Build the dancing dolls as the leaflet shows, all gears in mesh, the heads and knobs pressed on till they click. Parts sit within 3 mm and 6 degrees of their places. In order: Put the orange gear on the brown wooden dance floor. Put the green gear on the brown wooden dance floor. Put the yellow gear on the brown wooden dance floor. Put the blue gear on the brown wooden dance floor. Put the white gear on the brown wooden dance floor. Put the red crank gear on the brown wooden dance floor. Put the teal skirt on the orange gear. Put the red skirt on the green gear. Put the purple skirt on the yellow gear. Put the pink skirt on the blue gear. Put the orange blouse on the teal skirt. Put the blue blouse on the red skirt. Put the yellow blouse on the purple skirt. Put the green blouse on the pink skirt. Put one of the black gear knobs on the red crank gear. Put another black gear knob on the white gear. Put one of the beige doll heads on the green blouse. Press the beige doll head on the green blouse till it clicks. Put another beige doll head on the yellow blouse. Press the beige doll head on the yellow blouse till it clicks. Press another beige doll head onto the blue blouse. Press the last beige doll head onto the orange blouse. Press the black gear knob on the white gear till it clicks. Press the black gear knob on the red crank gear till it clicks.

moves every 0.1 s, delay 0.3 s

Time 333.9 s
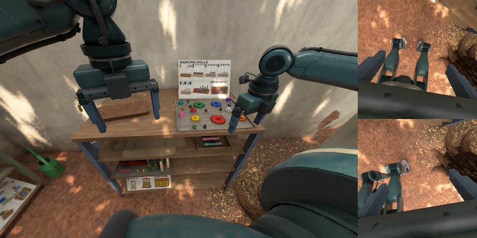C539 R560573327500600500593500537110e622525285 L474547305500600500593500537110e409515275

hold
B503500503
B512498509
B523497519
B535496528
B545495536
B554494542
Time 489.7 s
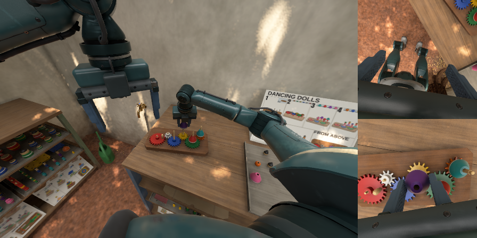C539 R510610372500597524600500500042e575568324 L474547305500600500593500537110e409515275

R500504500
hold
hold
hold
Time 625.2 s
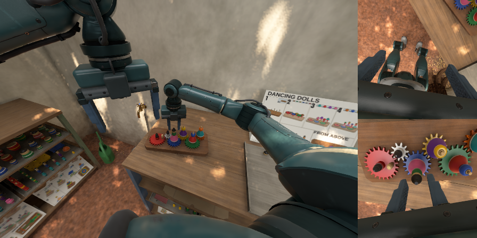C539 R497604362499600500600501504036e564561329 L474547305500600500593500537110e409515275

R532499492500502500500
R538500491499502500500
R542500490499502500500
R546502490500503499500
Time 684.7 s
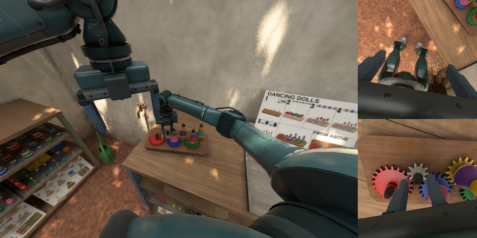C539 R487623372500600500599500513034e547569328 L474548305500600500593500537110e409515275

R500501500
R500500499500500500466
hold
R500500500
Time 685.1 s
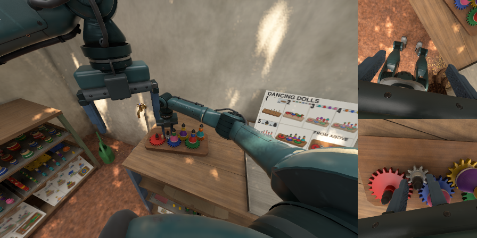C539 R487626372500600500599500513034e547570327 L474548305500600500593500537110e409515275

hold
hold
hold
hold
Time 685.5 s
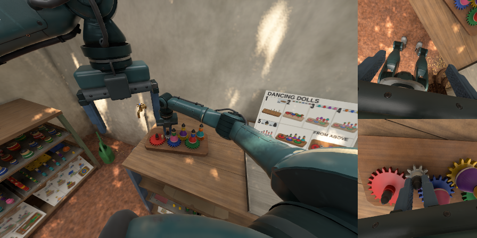C539 R487626372500600500599500513017e547570327 L474548305500600500593500537110e409515275

hold
R499501501
R499502501
R499504501
R499505501
R499507501
R499508501
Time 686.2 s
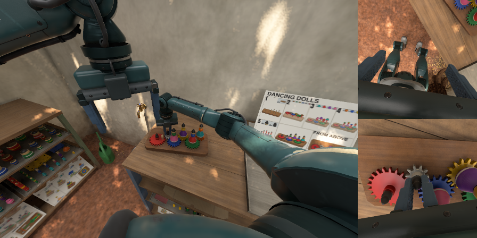C539 R487626373500600500599500513017e547570327 L474548305500600500593500537110e409515275

R499510501
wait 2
R499509501
R499507501
R499505501
R499503501
R499501501
R499499501
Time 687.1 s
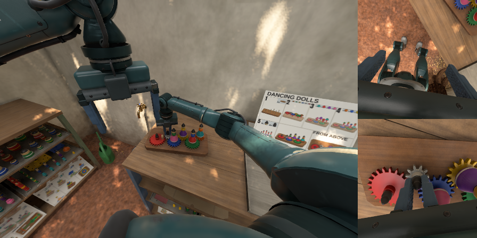C539 R487626373500600500599500513017e547570327 L474548305500600500593500537110e409515275

R499498501
R499497501
R499496501
hold
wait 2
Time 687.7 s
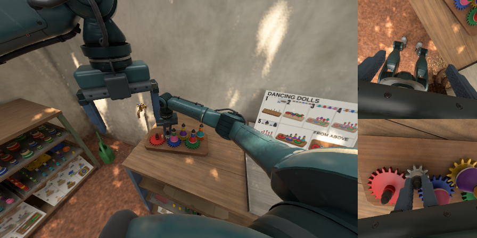C539 R487626372500600499599500513017e547570327 L474548305500600500593500537110e409515274

R499499501
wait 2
R499498501
R499496501
R500495501
R500495501
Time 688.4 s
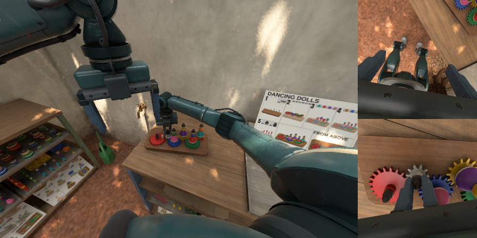C539 R487625372500600499599500513017e547570327 L474548305500600500593500537110e409515275

R501497500
R501499500
hold
hold
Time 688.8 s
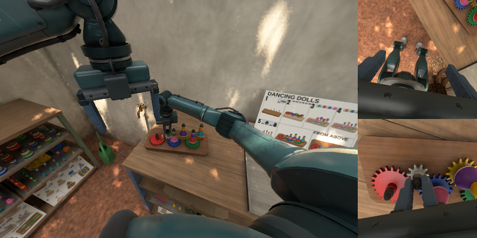C539 R487623373500600500599500513017e547569327 L474548305500600500593500537110e409515275

R501502500
R501503499
R501504499
R501505500
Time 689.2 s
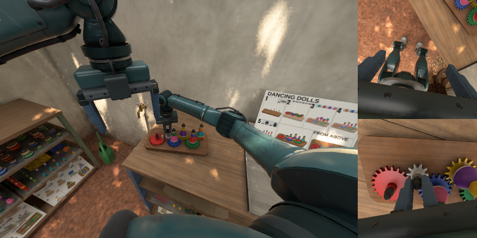C539 R487623373500600500599500513017e547569327 L474548305500600500593500537110e409515275

R501505500
R500505500
hold
hold
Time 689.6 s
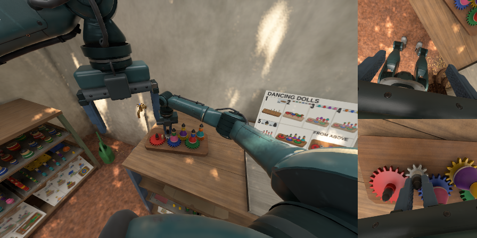C539 R488624373499600500599501513017e548570327 L474548305500600500593500537110e409515275

hold
R501502500
R500503500
R500504500
R500504500
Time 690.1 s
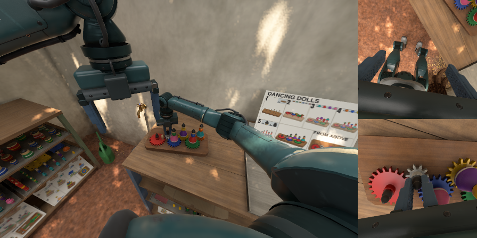C539 R487625372500600500599500513017e548570327 L474548305500600500593500537110e409515275

R500505500
R500507500
R500508500
R500509500
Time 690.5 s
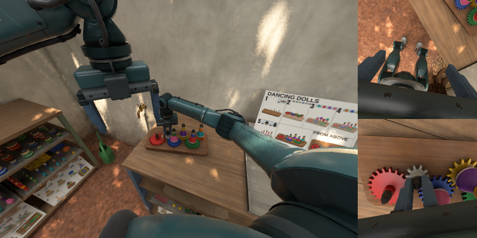C539 R487626373500600500599500512017e547571327 L474548305500600500593500537110e409515275

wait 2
R500507500
R500505500
R500503500
R500501500
R500499500
R500497500
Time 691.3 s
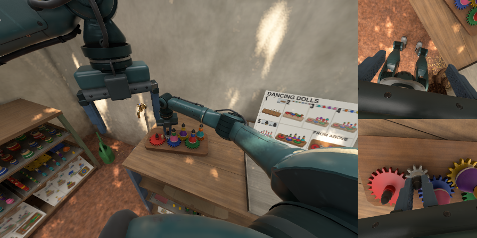C539 R487626373500600500599500513017e547571327 L474548305500600500593500537110e409515275

hold
hold
hold
R500497500500500500517
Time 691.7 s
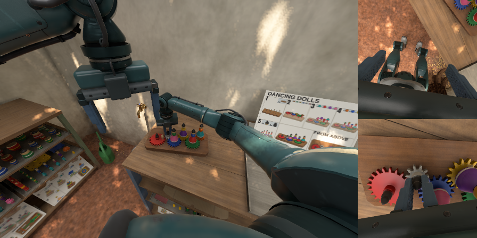C539 R487626372500600500599500513017e547571327 L474548305500600500593500537110e409515274

hold
hold
hold
hold
hold
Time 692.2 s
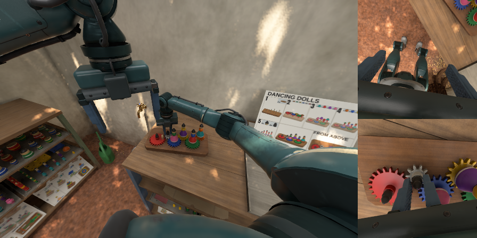C539 R487625372500600500599500513031e547570327 L474548305500600500593500537110e409515275

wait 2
R500497500
R500493500
R500485500
R500478500
